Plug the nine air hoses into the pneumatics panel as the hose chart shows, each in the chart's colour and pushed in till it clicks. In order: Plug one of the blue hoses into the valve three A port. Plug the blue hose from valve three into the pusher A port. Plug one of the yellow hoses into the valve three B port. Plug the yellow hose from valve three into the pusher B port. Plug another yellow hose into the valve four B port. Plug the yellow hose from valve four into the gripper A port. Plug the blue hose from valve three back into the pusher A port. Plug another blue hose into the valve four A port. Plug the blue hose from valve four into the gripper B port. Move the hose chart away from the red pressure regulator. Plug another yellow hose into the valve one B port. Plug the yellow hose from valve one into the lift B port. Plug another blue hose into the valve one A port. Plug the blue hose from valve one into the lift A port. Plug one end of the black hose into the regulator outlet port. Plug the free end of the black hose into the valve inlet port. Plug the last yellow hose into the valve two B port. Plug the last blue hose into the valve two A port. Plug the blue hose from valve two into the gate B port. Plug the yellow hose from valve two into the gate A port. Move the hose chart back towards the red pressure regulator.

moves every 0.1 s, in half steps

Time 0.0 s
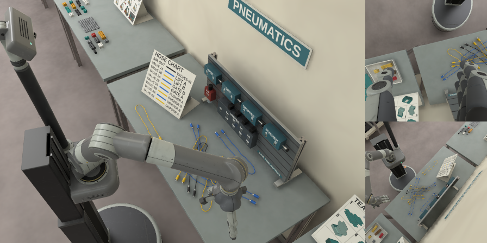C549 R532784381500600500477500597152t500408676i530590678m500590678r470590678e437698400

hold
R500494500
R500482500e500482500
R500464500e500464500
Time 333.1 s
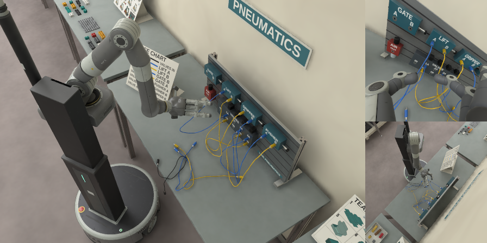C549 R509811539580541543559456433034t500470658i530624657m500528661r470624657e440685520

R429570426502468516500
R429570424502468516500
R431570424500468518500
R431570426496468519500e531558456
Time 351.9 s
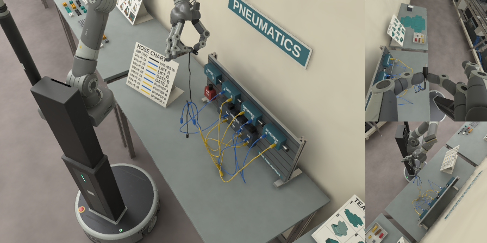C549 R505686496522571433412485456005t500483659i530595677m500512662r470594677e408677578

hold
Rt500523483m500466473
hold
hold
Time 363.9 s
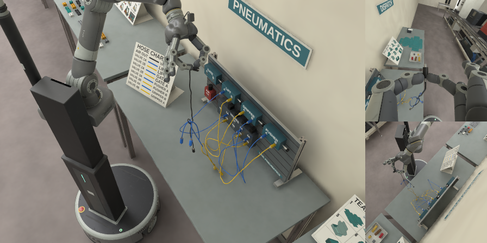C549 R506676459532553422412486455005t500484659i530595677m500512662r470594677e407672569

R552498426486498493500
R558502431486496493500
R559504430488496493500
R557502435488496493500
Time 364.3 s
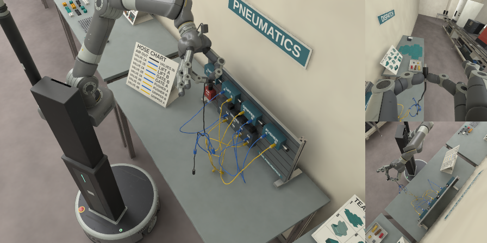C549 R518677443535545418412486455005t500484659i530595677m500512662r470594677e419674560

R543502449490496494500
R529502468493498496500
R513500487495498497500
hold
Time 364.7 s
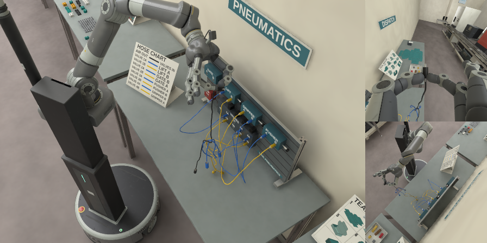C549 R524677436537540416412486454005t500484659i530595677m500512662r470594677e426677556

hold
hold
hold
hold
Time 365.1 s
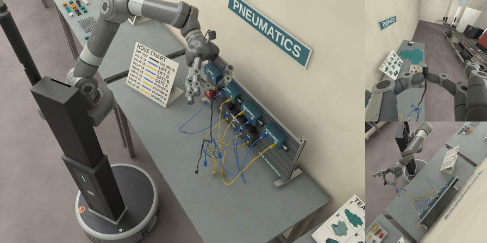C549 R524677436538540417412486454005t500484659i530595677m500512662r470594677e426677556

hold
hold
hold
hold
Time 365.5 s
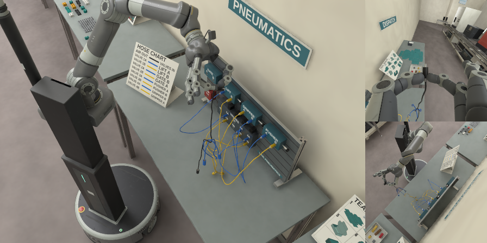C549 R524677436538540417412486454005t500484659i530595677m500512662r470594677e426677556

hold
hold
hold
hold
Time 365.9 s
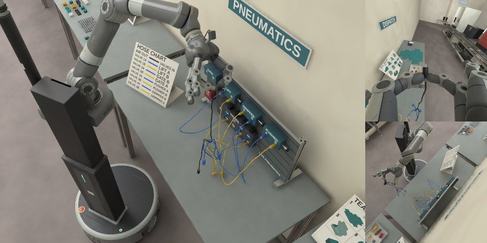C549 R524677436538540417412486454005t500484659i530595677m500512662r470594677e426677556

Rt500522483m500465472
hold
hold
hold
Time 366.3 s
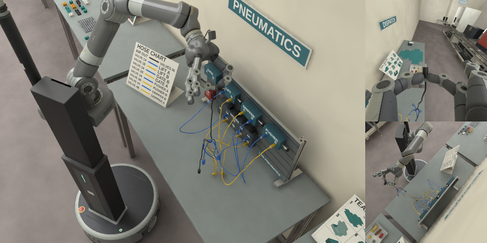C549 R524677436538540417412486454005t500484659i530595677m500512662r470594677e426677556

hold
hold
hold
hold
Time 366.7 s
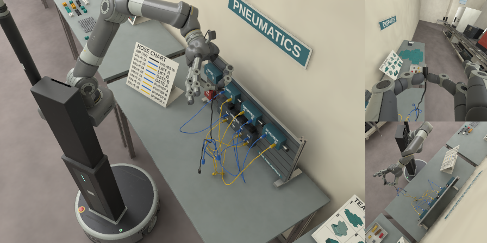C549 R524677436538540417412486454005t500484659i530595677m500512662r470594677e426677556

hold
hold
hold
hold
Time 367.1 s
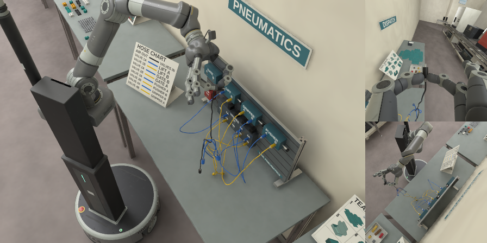C549 R524677436538540417412486454005t500484659i530595677m500512662r470594677e426677556

R497492495
R491486488
R487484480
R485482479
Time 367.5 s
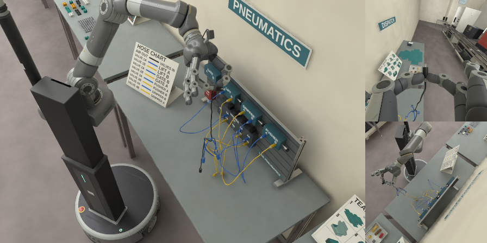C549 R522674433538540416412486454005t500484659i530595677m500512662r470594677e425676554

R485480481500502500500
R485480481
R484482485
R478486495500502500500
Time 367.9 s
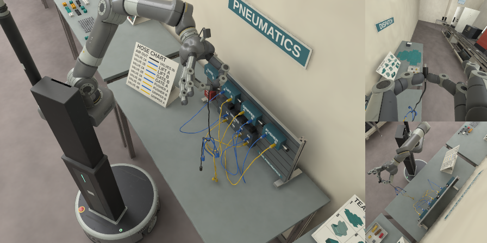C549 R519671430537540416412486455005t500484659i530595677m500512662r470594677e424675551

R473502527
R471520560
R469528579502500501500e468506580
R465530584e473518587
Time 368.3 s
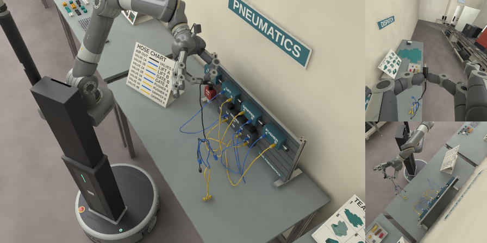C549 R512674443537541416412487455005t500484659i530595677m500512662r470594677e417674562

R465534584502502501500
R462538589
R460540592503502503500
R461546594505502503500
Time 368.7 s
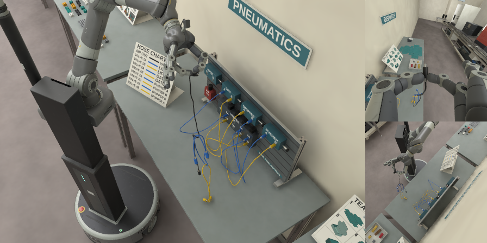C549 R503683462537542417412487455005t500484659i530595677m500512662r470594677e408678581

R461550587505504503500
R460554583505504505500
R462558581505504505500
R461562579507502504500e451534555
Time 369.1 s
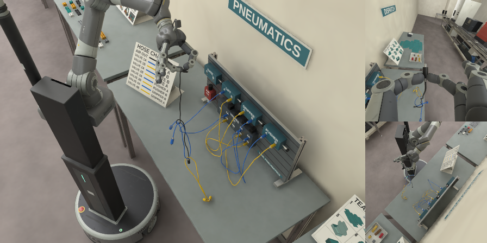C549 R495696481535545418411487456005t500484659i530595677m500512662r470594677e398687597

R463566577507502504500e450534549
R462570573507504504500e454538548
R461574571507504504500
R462576567508502506500
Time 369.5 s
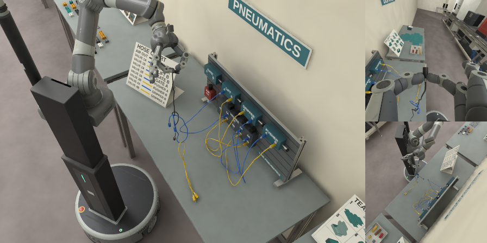C549 R486711497532550420411487456005t500484659i530595677m500512662r470594677e386695608

R463578562508502506500
R465580560509504504500
R464582558509504504500e457534525
R466584555510502506500
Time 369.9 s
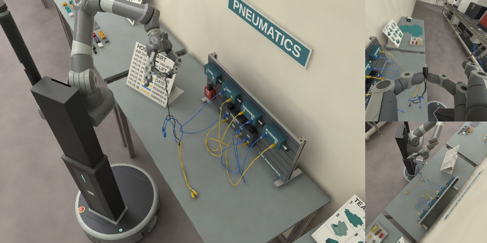C549 R478730510530555422411487457005t500484659i530595677m500512662r470594677e376704615

R465586552510502506500
R466588549510502506500
R470590546509502504500
R469590544509504504500e465526510
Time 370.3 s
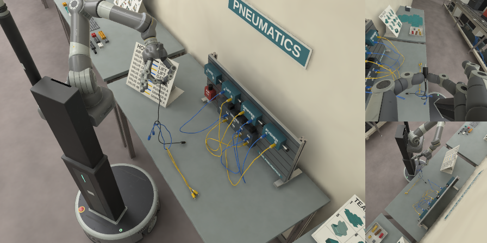C549 R471750521527561425410487457005t500484659i530595677m500512662r470594677e367713620

R469590544510502506500e466522506
R473590543509502504500e469526507
R475592543507502504500e473528508
R477594542507500504500e475526506
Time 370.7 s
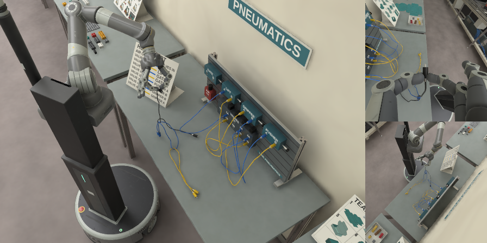C549 R465771531524565428410486458005t500484659i530595677m500512662r470594677e360720622

R479596542507500503500e477528506
R481596540507502503500
R483594539507502503500
R482590537507500503500t500522484m500465471
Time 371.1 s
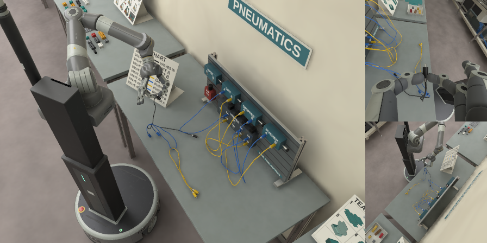C549 R461792540522568430410487459005t500484659i530595677m500512662r470594677e355729624

R485574530507500503500
R488550519505500503500
R495528512
Rt500521486m500467473r500499500
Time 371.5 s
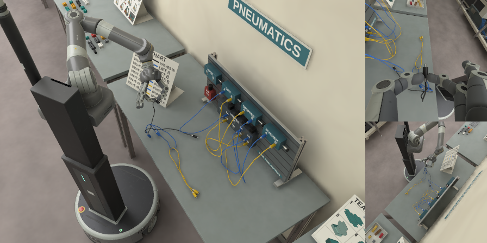C549 R459802544521569431410486459005t500484659i530595677m500512662r470594677e353734625

Rt500519487i500499500m500469476
R500500500t500516490i500497501m500474481r500495502
Rt500512492i500496501m500479485r500495502
Rt500511493m500481487r500498501
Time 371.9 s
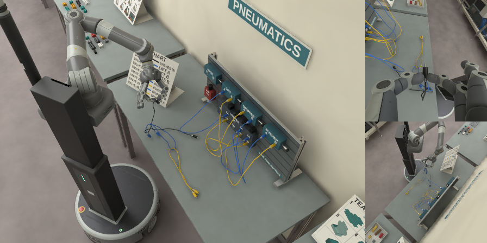C549 R459802544521570431410486458005t500483659i530592678m500512662r470590678e353734625

Ri500499500r500501499
R501504504498498500500i500502499r500503499
R505514513494494499500
R511532530485486497500i500503499r500503499
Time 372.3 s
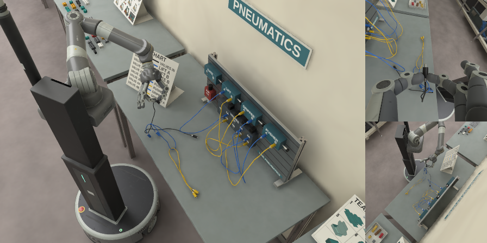C549 R460805546524567430412485456005t500483659i530592677m500512662r470593677e352736626

R520552551476476495500e453584501
R535562568476466495500
R554560580483458496500t500512492m500480486
R571550582491456496500t500515490m500476483
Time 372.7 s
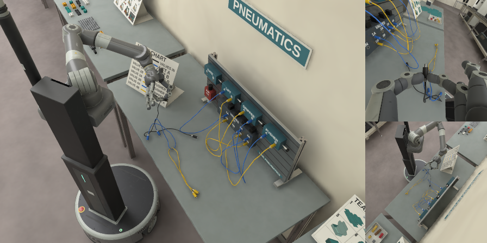C549 R470817562545554429426479436005t500483659i530594676m500512662r470594677e344755625

R582538583498456499500t500517489m500473480
R586534584505452503500t500519487m500471477
R585532581507450504500t500520485m500468474
R573532567508452506500t500522484m500465471
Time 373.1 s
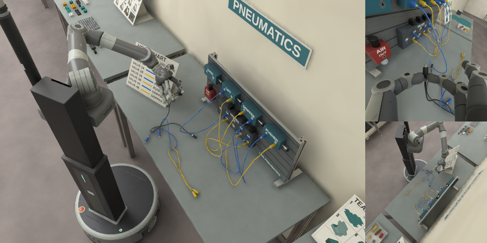C549 R488826580565557450453479415005t500483659i530594677m500512662r470594676e350754627

R550534548506458509500
R535534533507462511500
R527532527507462511500
R521534520505464511500
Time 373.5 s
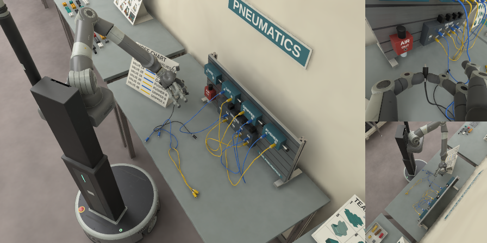C549 R496834588572564471480479404005t500483659i530594677m500512662r470594676e368732627

R516538515503464514500e640380456
R511540514501462514500e633412454
R505550513500458516500e626440451
R500560508499454521500e631460446
